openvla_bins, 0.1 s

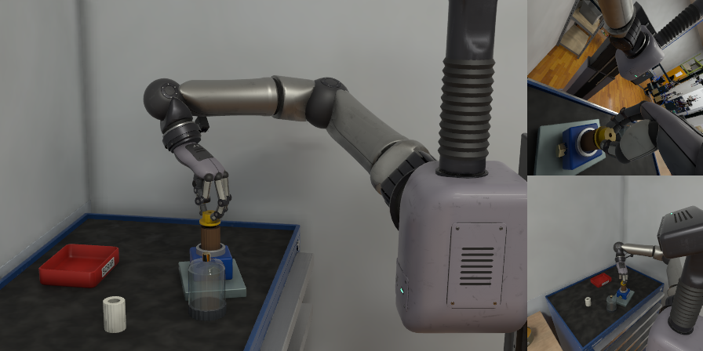R -88 58 1363, -1 97 26, 73 19 -66, 17, tips 11 25 104, 19 54 105, 6 55 105, -8 36 47. Base. Camera 532, 0 -97 -25

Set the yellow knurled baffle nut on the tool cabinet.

128 128 127 128 124 127 6 128 128 128 128 128 128 128 128 128 128 128 128 128 128 128
